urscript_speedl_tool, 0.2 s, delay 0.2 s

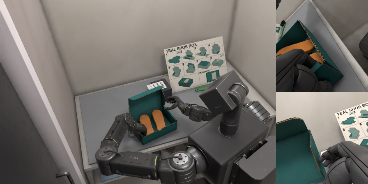R 69 1038 1037, -88 42 21, 14 -19 97, 45, tips 12 11 104, 18 69 106, 3 68 105, -11 68 102, -23 70 92. L -86 1160 901, -10 99 -3, -90 -10 -42, 3, tips 14 -29 104, 16 -44 104, 3 -44 104, -10 -46 101, -23 -46 91. Base. Camera 1203, -6 67 74, 100 9 0

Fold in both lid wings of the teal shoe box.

speedl(in_tool([-0.001, 0.000, -0.003, 0.00, 0.00, 0.00]), a=5) # right
rq_move(116) # right
set_thumb([0.000, 0.000, 0.000]) # right
set_index([0.000, 0.000, 0.000]) # right
set_middle([0.000, 0.000, 0.000]) # right
set_ring([0.000, 0.000, 0.000]) # right
set_little([0.000, 0.000, 0.000]) # right
speedl(in_tool([0.000, 0.000, 0.000, 0.00, 0.00, 0.00]), a=5) # left
rq_move(255) # left
set_thumb([0.000, 0.000, 0.000]) # left
set_index([0.000, 0.000, 0.000]) # left
set_middle([0.000, 0.000, 0.000]) # left
set_ring([0.000, 0.000, 0.000]) # left
set_little([0.000, 0.000, 0.000]) # left
set_base([0.000, 0.000, 0.00])
